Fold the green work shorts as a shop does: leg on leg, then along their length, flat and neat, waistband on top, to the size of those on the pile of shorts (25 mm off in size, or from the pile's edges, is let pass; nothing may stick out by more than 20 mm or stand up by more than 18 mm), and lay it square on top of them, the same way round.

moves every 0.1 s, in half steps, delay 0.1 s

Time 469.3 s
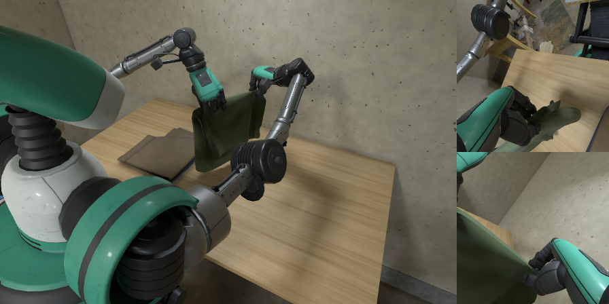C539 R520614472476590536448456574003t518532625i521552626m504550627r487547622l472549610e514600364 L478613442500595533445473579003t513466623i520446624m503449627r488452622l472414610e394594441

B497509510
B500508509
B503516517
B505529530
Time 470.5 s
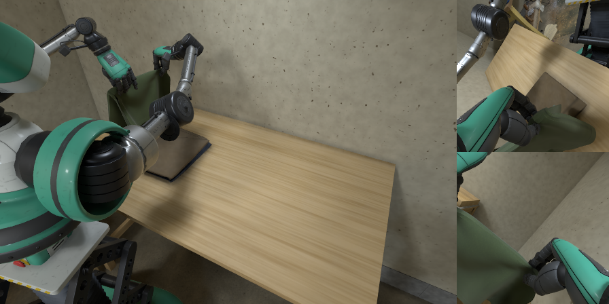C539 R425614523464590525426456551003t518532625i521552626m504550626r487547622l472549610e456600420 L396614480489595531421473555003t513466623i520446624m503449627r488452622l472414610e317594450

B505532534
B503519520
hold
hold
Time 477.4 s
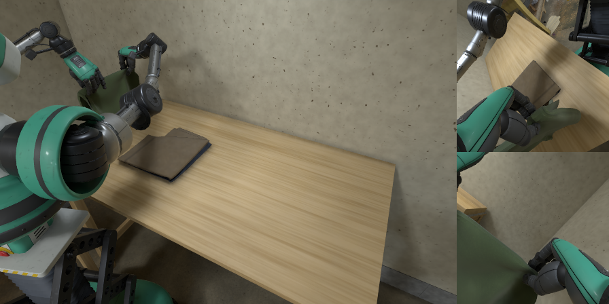C539 R394618532462590522421456543003t518532625i521552626m504550626r487547622l472549610e436602433 L370618486486594530416472546004t513466623i520446624m503449627r488452622l472414610e293596448

R500528500 L500528500
R502530500 L500530500502500502500
R502532500 L502532498
R504532498 L504532496
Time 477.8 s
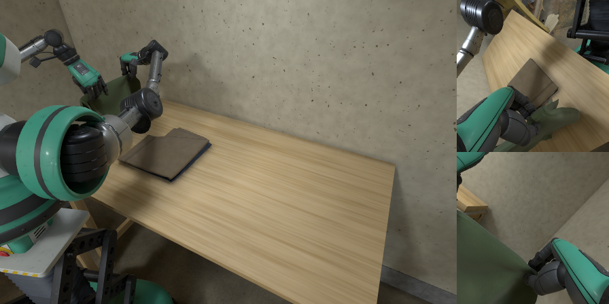C539 R394625532462590521421456543003t518532625i521552626m504550626r487547622l472549610e436605432 L370625486484594531416471546003t513466623i520446624m503449627r488452622l472414610e292598448

R506532496 L506532496
R510534496500500502500 L506532496502500502500
R510530496 L508530494
R510530496502500502500 L510530494
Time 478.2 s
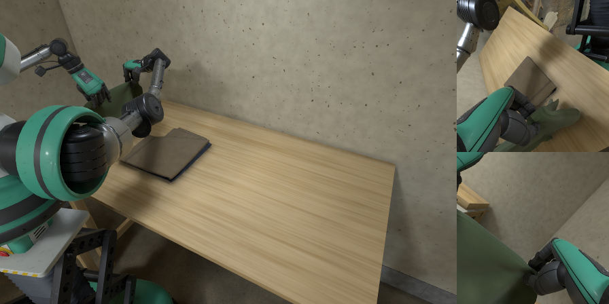C539 R396632532461589521422455543003t518532625i521552626m504550626r487547622l472549610e436609431 L371632486483593531417470546003t513466623i520446624m503449627r488452622l472414610e292602447

R510528494 L510528494500500502500
R510526494 L510526494
R510522494500500502500 L510524492502500502500
R508520494 L508520494
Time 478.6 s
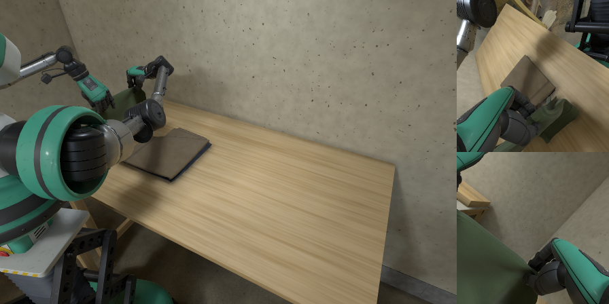C539 R398638531460589522422454543003t518532625i521552626m504550626r487547622l472549610e437613430 L374638485482593531417469546003t513466623i520446624m503449627r488452622l472414610e293604447

R508518496502500502500 L508516494
R506514496 L506514496
R504508496 L504508496
R502502498 L500502498
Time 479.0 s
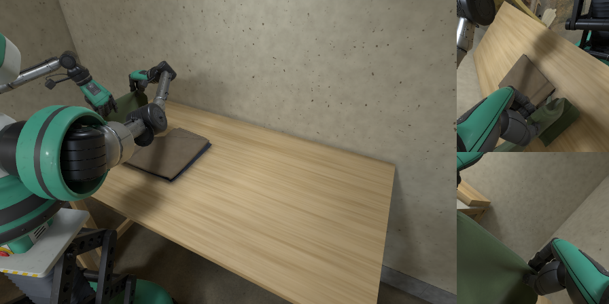C539 R399642530459588523423453543003t518532625i521552626m504550626r487547622l472549610e438616429 L375642484482593532417468546003t513466623i520446624m503449627r488452622l472414610e294606447

hold
hold
hold
hold
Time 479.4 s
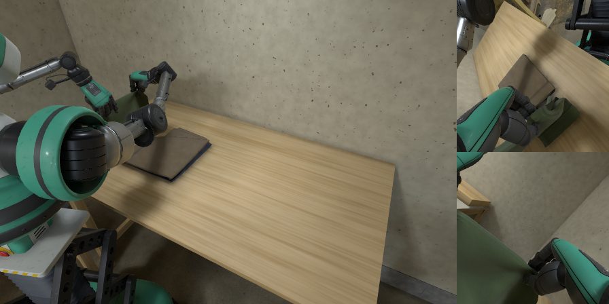C539 R399642530459588523423453543003t518532625i521552626m504550626r487547622l472549610e438616428 L375642484482593532417468546003t513466623i520446624m503449627r488452622l472414610e294606447

hold
hold
hold
hold
B498495500
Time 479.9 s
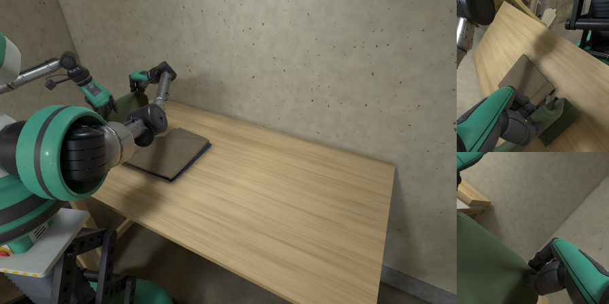C539 R399642530459588523423453543003t518532625i521552626m504550626r487547622l472549610e438616429 L375642484482593532417468546003t513466623i520446624m503449627r488452622l472414610e294606447

B495485500
B491474499
B488466499
B487463499
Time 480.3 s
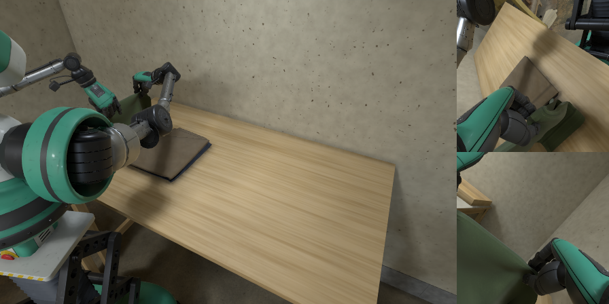C539 R406642526460589523423454543003t518532625i521552626m504550626r487547622l472549610e444616426 L382642481482593532417468546003t513466623i520446624m503449627r488452622l472414610e299606444

B489467499
B493478499
hold
hold
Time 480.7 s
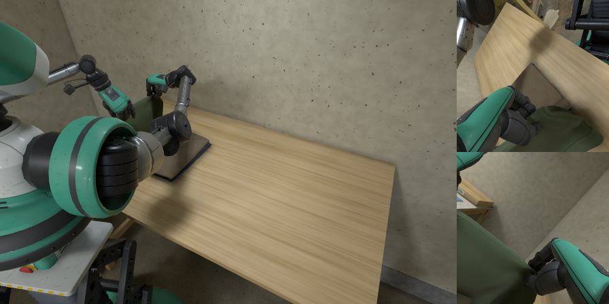C539 R420642520459588523423453543003t518532625i521552626m504550626r487547622l472549610e456616419 L395642474481593532418467546003t513466623i520446624m503449627r488452622l472414610e312606438

hold
hold
hold
hold
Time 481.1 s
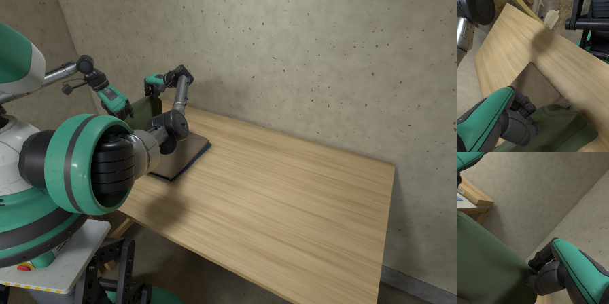C539 R417642521459588523423453543003t518532625i521552626m504550626r487547622l472549610e456616419 L393642475482593532417468546003t513466623i520446624m503449627r488452622l472414610e312606438

hold
hold
hold
hold
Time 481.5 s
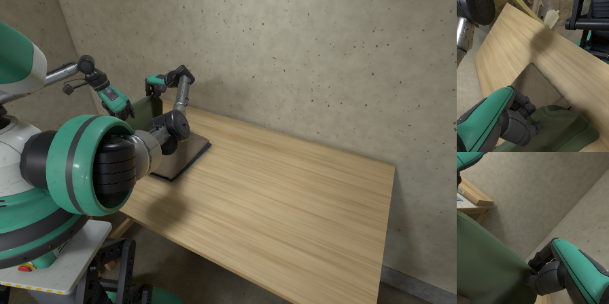C539 R418642520459588523423453543003t518532625i521552626m504550626r487547622l472549610e457616419 L393642475482593532417468546003t513466623i520446624m503449627r488452622l472414610e312606438

hold
hold
hold
hold
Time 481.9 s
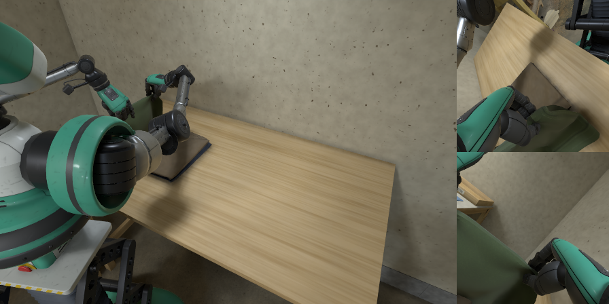C539 R418642520459588523423453543003t518532625i521552626m504550626r487547622l472549610e456616419 L394642475482593532417468546003t513466623i520446624m503449627r488452622l472414610e312606438

R506500494 L506500494
R512504490 L514504488502498502500
R518506487 L519506485
R520506487500498502500 L521506485502500502500
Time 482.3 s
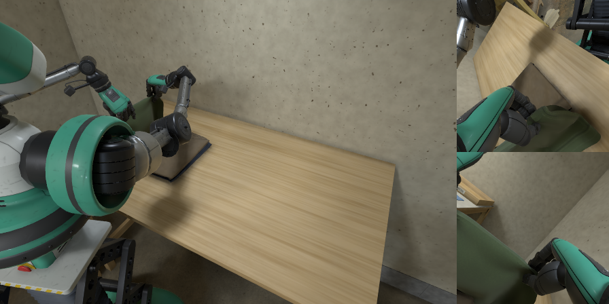C539 R420643519459588523423453543003t518532625i521552626m504550626r487547622l472549610e458618418 L395643474481593533417467546003t513466623i520446624m503449627r488452622l472414610e313606438

R522508487 L523508485502500504500
R524510487 L525510485
R527512483 L527510483502500502500
R529512483502500502500 L529512481502500502500
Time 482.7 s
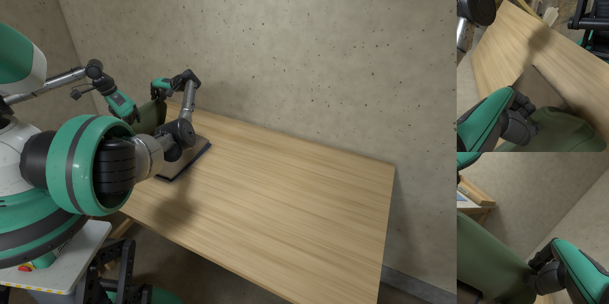C539 R424645516459588523423453543003t518532625i521552626m504550626r487547622l472549610e461621416 L400645471479592533418465545003t513466623i520446624m503449627r488452622l472414610e317607439

R529514483 L531512479502498504500
R529514483 L531514481502498504500
R529516483 L531514483502500502500
R529516483 L529514481502500502500
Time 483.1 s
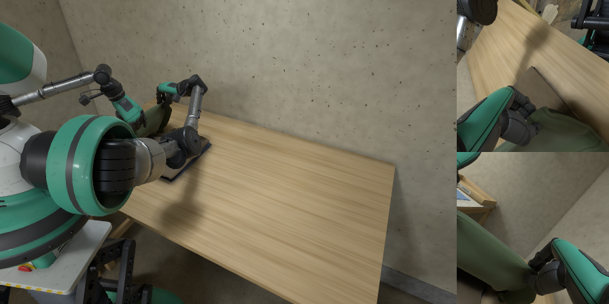C539 R430648513458587524423452542003t518532625i521552626m504550626r487547622l472549610e465625412 L407648467476591534419462545003t513466623i520446624m503449627r488452622l472414610e322608439

R529516483500498502500 L529516483502500502500
R529514485 L529516483502500502500
R528516487 L527514483502500502500
R524514487502500500500 L525514485504500502500
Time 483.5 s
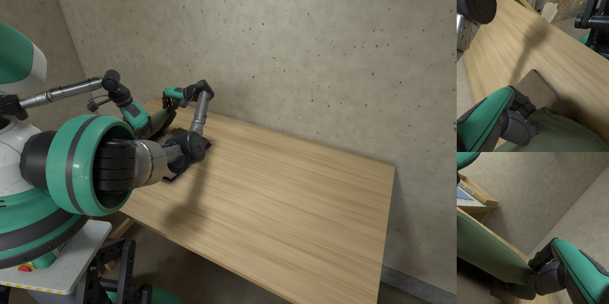C539 R437652510457587523424451542003t518532625i521552626m504550626r487547622l472549610e468628409 L413652464475590535420460544003t513466623i520446624m503449627r488452622l472414610e328609440

R520514487 L521514485502500502500
R518512487 L518512487502500502500
R516510491500500502500 L516510489
R514508492 L514508490
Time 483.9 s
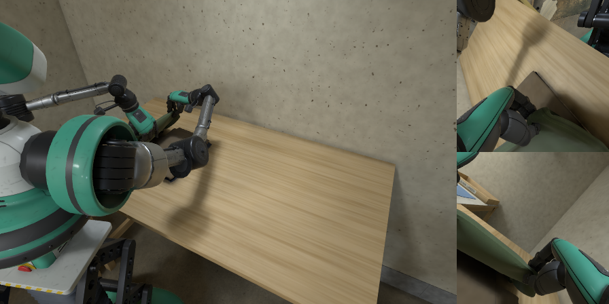C539 R441655507457587524424450542003t518532625i521552626m504550626r487547622l472549610e470630407 L417655461474589537420458544003t513466623i520446624m503449627r488452622l472414610e332610440

R508506496 L508504494
hold
R500498500
hold
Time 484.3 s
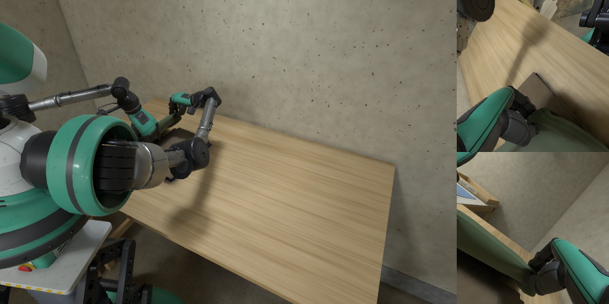C539 R442656506456587524424450542003t518533625i521552626m504550626r487547622l472549610e471631406 L418656461474589537420458544003t513466623i520446624m503449627r488452622l472414610e334611439

hold
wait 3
R506502496 L504502494502498502500
R514506492 L512508490502498504500
R520512491 L518512489502500504500
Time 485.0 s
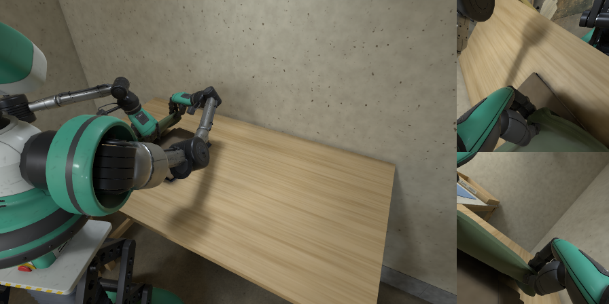C539 R443656506456587524424450542003t518533625i521552626m504550626r487547622l472549610e471631406 L419656460473589537420458543003t513466623i520446624m503449627r488452622l472414610e334611439

R522514489 L520512489502500504500
R522516487502500502500 L523514485
R524516487 L523516485502500502500e524498499
R527518485502500502500 L525518483502500502500
